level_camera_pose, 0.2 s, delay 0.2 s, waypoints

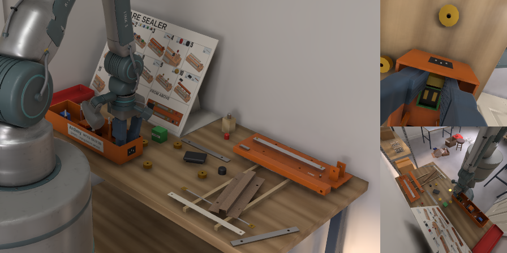R -150 861 1478, -3 100 4, -67 1 -74, 20. Base. Camera 895, 2 47 88, 100 -4 0
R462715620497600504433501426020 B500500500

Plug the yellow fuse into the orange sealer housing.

R462719619496600503433500426011
